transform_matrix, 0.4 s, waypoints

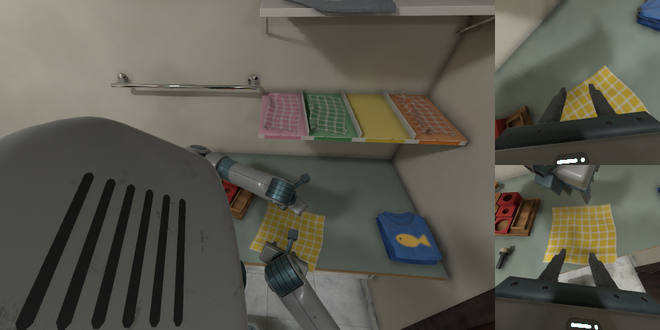R 402 121 82, 47 37 -80, 40 -90 -18, 58. L 577 224 83, 53 11 -84, 4 -99 -11, 56. Base. Camera 108 -82 834, 43 56 -71, 78 -63 -3
right matrix: 0.787 0.402 0.467 0.402 0.239 -0.898 0.370 0.121 0.568 -0.180 -0.803 0.082; gripper: 0.058
left matrix: 0.844 0.044 0.534 0.577 -0.020 -0.993 0.113 0.224 0.535 -0.106 -0.838 0.083; gripper: 0.056
base: 0.000 0.000 0.000

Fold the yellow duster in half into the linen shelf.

right matrix: 0.759 0.440 0.480 0.407 0.310 -0.892 0.328 0.127 0.573 -0.099 -0.814 0.080; gripper: 0.061
left matrix: 0.852 0.251 0.460 0.576 0.197 -0.967 0.163 0.225 0.485 -0.049 -0.873 0.081; gripper: 0.059
